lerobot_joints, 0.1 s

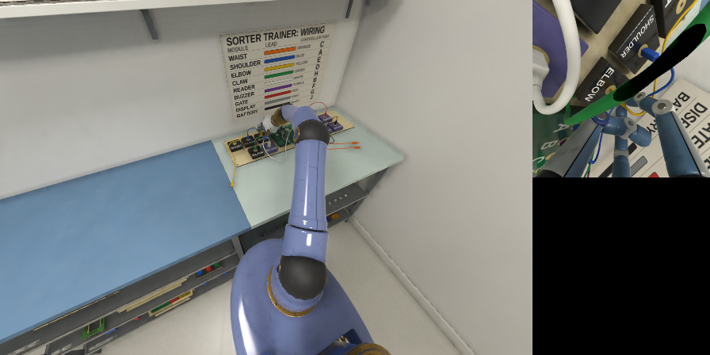R joints 36 57 19 60 24 36 -61, 766 -225 62, 65 20 -73, 71 18 68, 22, tips 0 29 102, 12 7 146, -12 7 146. Torso joints 454. Base. Camera 9 117 654, 57 -28 -77, -44 -90 0
{"j1.pos": 36.1, "j2.pos": 57.2, "j3.pos": 19.2, "j4.pos": 59.5, "j5.pos": 23.9, "j6.pos": 35.8, "j7.pos": -60.9, "grip.pos": 15, "thumb_x.pos": 0.0, "thumb_y.pos": 28.6, "thumb_z.pos": 102.4, "index_x.pos": 12.0, "index_y.pos": 6.9, "index_z.pos": 146.0, "middle_x.pos": -12.1, "middle_y.pos": 7.1, "middle_z.pos": 146.4, "t1.pos": 454.1, "forward.pos": 0.0, "left.pos": 0.0, "turn_left.pos": 0.0}

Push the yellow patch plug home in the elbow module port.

{"j1.pos": 36.1, "j2.pos": 57.2, "j3.pos": 19.2, "j4.pos": 59.6, "j5.pos": 23.9, "j6.pos": 35.8, "j7.pos": -61.0, "grip.pos": 1, "thumb_x.pos": 0.0, "thumb_y.pos": 28.6, "thumb_z.pos": 102.2, "index_x.pos": -1.0, "index_y.pos": -0.1, "index_z.pos": 138.0, "middle_x.pos": 0.9, "middle_y.pos": -1.0, "middle_z.pos": 138.3, "t1.pos": 454.1, "forward.pos": 0.0, "left.pos": 0.0, "turn_left.pos": 0.0}
